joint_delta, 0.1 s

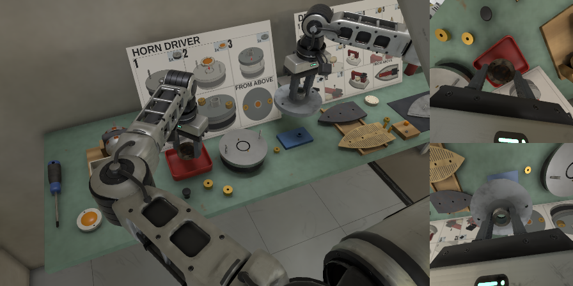R joints 90 30 -88 70 -91 93 -140, 551 -181 140, 0 0 -100, 0 100 0, 34. L joints 82 27 -88 67 84 -86 -12, 553 165 68, 0 0 -100, 80 60 0, 55. Torso joints 379. Base. Camera 37 322 677, 61 -28 -74, -43 -90 -1

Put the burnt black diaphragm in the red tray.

R501500500501500501500490 L494498499497496506500496 B500500500
